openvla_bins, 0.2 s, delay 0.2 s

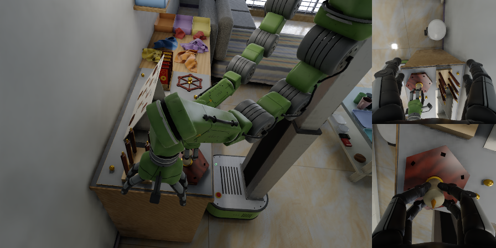R 7 131 878, -11 69 71, -22 -71 66, 11, tips 20 -12 145, 18 15 145, -18 17 146, -18 -16 146. L -77 167 513, -21 69 69, -97 -22 -8, 126, tips 18 74 147, 18 -74 147, -18 -74 147, -18 74 147. Base. Camera 1645, 8 -67 -74

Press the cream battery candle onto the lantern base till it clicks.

128 130 130 128 128 128 0 128 128 128 128 128 127 128 128 128 128 128 127 128 128 128 128 128 128 255 128 128 128 128 128 128 128 128 128 128 128 128 128 128 128
